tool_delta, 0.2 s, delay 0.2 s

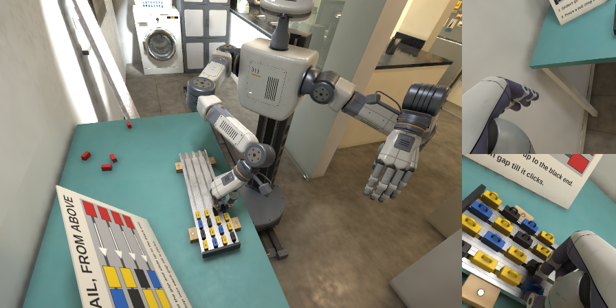R 16 621 447, 0 100 1, -96 0 -27, 2, tips 16 34 124, 16 56 125, 7 45 63, -10 43 56, -22 42 51. L 405 422 413, 0 100 0, 54 0 84, 96, tips 15 12 123, 21 -106 124, 4 -106 125, -13 -107 122, -28 -104 102. Base. Camera 663, 4 66 75, 100 -7 0

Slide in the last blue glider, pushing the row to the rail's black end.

R507499500500501500499t502513496i502489496m500500500r500500500l501499501 L500500500 B500500500
